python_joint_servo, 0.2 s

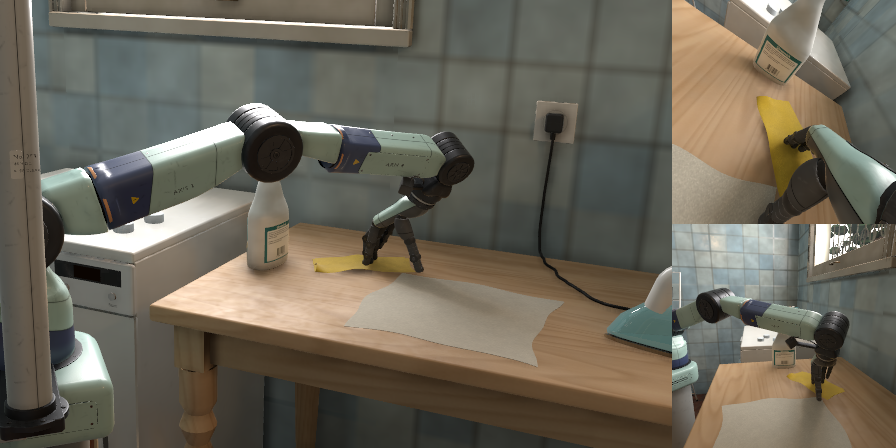R joints 87 74 13 24 18 95 -112, 174 -676 20, -7 -4 -100, 86 50 -8, 96, tips 15 -12 123, 21 104 125, 4 106 125, -13 107 122, -28 104 102. Camera -1139 32 489, 88 -39 -26, -40 -92 4
arm.servo_j([1.510, 1.294, 0.221, 0.413, 0.306, 1.659, -1.960])
arm.gripper.move(0.096)
arm.move_thumb(0.015, -0.012, 0.123)
arm.move_index(0.021, 0.104, 0.125)
arm.move_middle(0.004, 0.106, 0.125)
arm.move_ring(-0.013, 0.107, 0.122)
arm.move_little(-0.028, 0.104, 0.102)

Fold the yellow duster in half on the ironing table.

arm.servo_j([1.460, 1.349, 0.222, 0.310, 0.307, 1.685, -1.912])
arm.move_index(0.021, 0.105, 0.125)
